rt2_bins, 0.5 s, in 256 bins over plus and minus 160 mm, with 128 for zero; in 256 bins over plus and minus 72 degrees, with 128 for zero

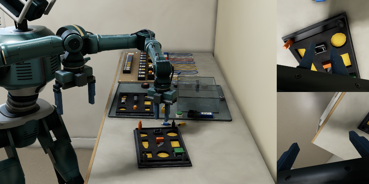R 465 -64 269, 0 0 -100, 0 100 0, 110. L 445 356 84, 1 0 -100, 96 28 1, 33. Base. Camera 1443 -708 772, -68 63 -37, 68 73 0

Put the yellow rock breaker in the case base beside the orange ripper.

0 128 128 128 128 128 128 0 104 157 130 127 128 202 179 128 128 128
